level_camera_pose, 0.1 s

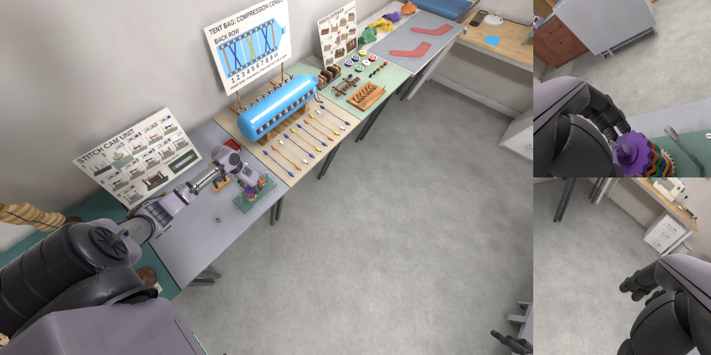R 509 587 -156, 0 100 0, 71 0 71, 96, tips 15 -12 123, 26 105 124, 5 106 125, -16 106 122, -40 102 103. L -75 823 379, 0 100 0, -94 0 35, 43, tips 15 -17 124, 23 -76 125, 5 -74 125, -12 -43 56, -28 -41 51. Base. Head 45 62. Camera 916, 0 88 47, 100 0 0
R627647211500600500571500571096t500500500i500500500m500500500r500500500l500500500 L481706345500600500406500535043t500500500i500500500m500500500r500500500l500500500 B500500500 E500500

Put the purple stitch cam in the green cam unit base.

L481706344499600499406500535042i500499501m500499501 E501499
